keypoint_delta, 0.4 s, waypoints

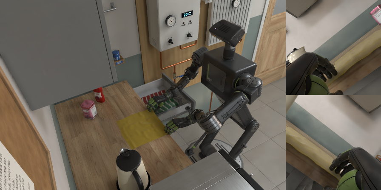R -32 1097 1180, -60 70 -38, -60 -71 -37, 34, tips 15 24 124, 21 72 125, 4 73 125, -13 71 122, -27 73 109. L 68 1097 975, -66 71 -25, 67 71 24, 34, tips 15 -24 124, 21 -72 125, 4 -73 125, -13 -71 122, -28 -73 109. Base. Camera 2002, -6 62 78, 100 9 0

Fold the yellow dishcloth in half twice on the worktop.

R500502500485486491501499501t500506500i500493500m500494500r500494500l500494500 L499502500484485493502498499t500495500i500507500m500507500r500507500l500507500 B500499500
